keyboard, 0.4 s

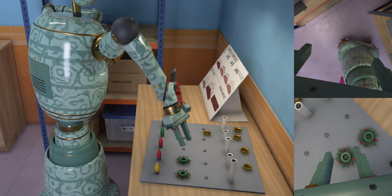R 160 731 1038, 40 87 -30, -61 0 -80, 38. L -297 666 1891, 0 100 0, 73 0 -69, 110. Base. Camera 849, 1 47 88, 100 -1 0

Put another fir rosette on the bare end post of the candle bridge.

R> f20 w2
